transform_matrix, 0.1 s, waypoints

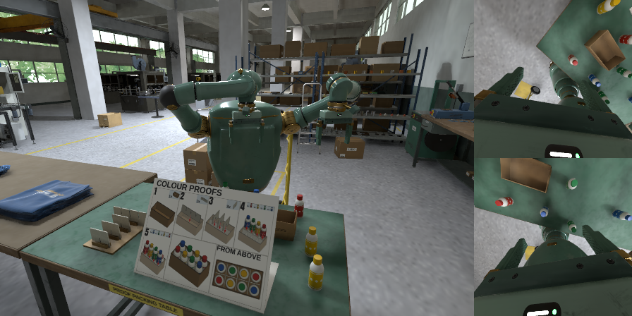R 347 -50 1183, -1 0 -100, 0 -100 0, 110. L 450 274 1187, -1 0 -100, 0 -100 0, 110. Base. Camera 1319 -252 1432, -94 16 -31, 17 99 -1
right matrix: 1.000 0.002 -0.010 0.347 0.002 -1.000 0.002 -0.050 -0.010 -0.002 -1.000 1.183; gripper: 0.110
left matrix: 1.000 0.000 -0.007 0.450 0.000 -1.000 0.001 0.274 -0.007 -0.001 -1.000 1.187; gripper: 0.110
base: 0.000 0.000 0.000

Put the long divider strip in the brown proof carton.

right matrix: 1.000 0.001 -0.001 0.347 0.001 -1.000 0.000 -0.050 -0.001 0.000 -1.000 1.171
left matrix: 1.000 0.001 0.001 0.450 0.001 -1.000 -0.001 0.274 0.001 0.001 -1.000 1.175
base: 0.000 0.000 -0.001
